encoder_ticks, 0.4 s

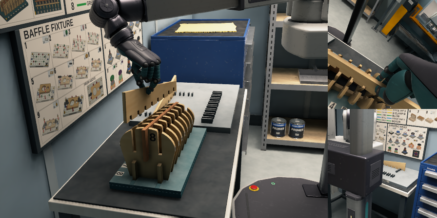R joints -35 87 281 28 -110 -128, 563 453 231, 2 1 -100, -97 23 -2, 3, tips 14 37 122, 24 55 121, 5 55 123, -8 28 64, -17 31 57. Torso joints 713. Base. Camera 370 1339 518, 16 -92 -36, -99 -15 -4
1647,3035,281,2369,802,597,3,14,37,122,24,55,121,5,55,123,-8,28,64,-17,31,57,713,0,0,2048

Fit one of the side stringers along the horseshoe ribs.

1634,3034,295,2343,776,539,0,15,62,110,22,46,118,5,43,116,-8,29,63,-16,31,57,713,0,0,2048
